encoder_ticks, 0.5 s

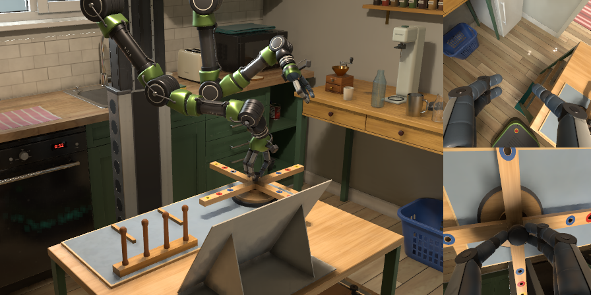R joints -33 33 56 28 -76 113, 560 126 105, 1 -17 -99, 11 -98 17, 27, tips 0 -23 145, 12 21 146, -12 22 146. L joints 45 -2 133 44 -97 90, 447 465 312, 45 35 -82, 62 -78 0, 49, tips 0 34 145, 12 -33 147, -12 -32 146. Torso joints 786. Base. Camera 1963 -979 847, -78 53 -34, 56 83 0
1674,2419,2688,2366,1181,3333,27,0,-23,145,12,21,146,-12,22,146,2557,2026,3558,2549,940,3072,49,0,34,145,12,-33,147,-12,-32,146,786,0,0,2048

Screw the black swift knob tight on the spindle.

1653,2377,2758,2160,1347,3871,12,0,-8,140,12,12,143,-12,12,143,2557,2026,3558,2549,940,3072,49,0,34,145,12,-33,147,-12,-32,146,786,0,0,2048
